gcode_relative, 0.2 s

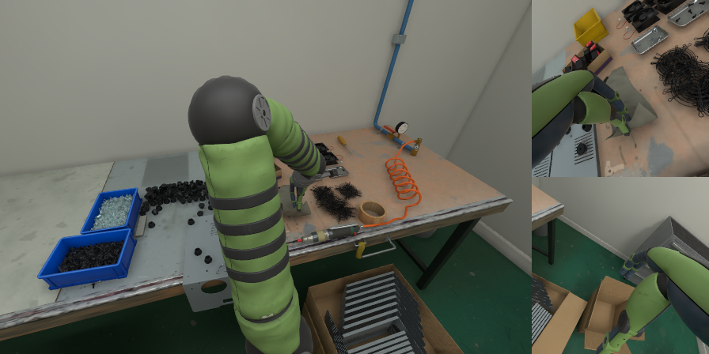R 561 42 1075, 0 0 -100, 100 0 0, 118, tips 15 -28 141, 23 110 144, 6 110 144. L 270 647 820, 0 -11 -99, 0 -99 11, 0, tips 15 -34 146, 24 -46 145, 6 -45 144. Camera -6 86 1414, 21 77 -60, 96 -27 0

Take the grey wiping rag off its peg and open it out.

T2 G91 G1 X0.0 Y-15.2 Z-15.1
